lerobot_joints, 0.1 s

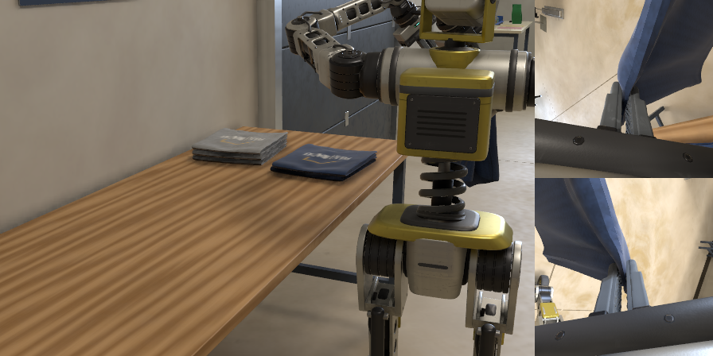R joints 142 0 -106 101 -67 101 49, 366 -32 1235, 41 -50 -76, 45 -62 64, 8. L joints 104 41 -82 86 -73 68 -97, 550 102 1235, 35 -54 -76, -45 61 -65, 7. Torso joints 486. Base. Camera -1445 -136 1457, 90 34 -29, 35 -94 -1
{"right_j1.pos": 141.8, "right_j2.pos": 0.3, "right_j3.pos": -106.1, "right_j4.pos": 100.7, "right_j5.pos": -66.9, "right_j6.pos": 100.9, "right_j7.pos": 48.6, "right_grip.pos": 7, "left_j1.pos": 104.3, "left_j2.pos": 41.1, "left_j3.pos": -81.6, "left_j4.pos": 86.4, "left_j5.pos": -73.4, "left_j6.pos": 68.4, "left_j7.pos": -96.9, "left_grip.pos": 6, "t1.pos": 485.5, "forward.pos": 0.0, "left.pos": 0.0, "turn_left.pos": 0.0}

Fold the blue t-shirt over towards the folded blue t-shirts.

{"right_j1.pos": 141.7, "right_j2.pos": 0.2, "right_j3.pos": -106.1, "right_j4.pos": 100.7, "right_j5.pos": -66.9, "right_j6.pos": 100.8, "right_j7.pos": 48.8, "right_grip.pos": 7, "left_j1.pos": 104.3, "left_j2.pos": 41.1, "left_j3.pos": -81.6, "left_j4.pos": 86.4, "left_j5.pos": -73.4, "left_j6.pos": 68.4, "left_j7.pos": -97.1, "left_grip.pos": 4, "t1.pos": 485.5, "forward.pos": 59.4, "left.pos": 0.0, "turn_left.pos": 0.1}
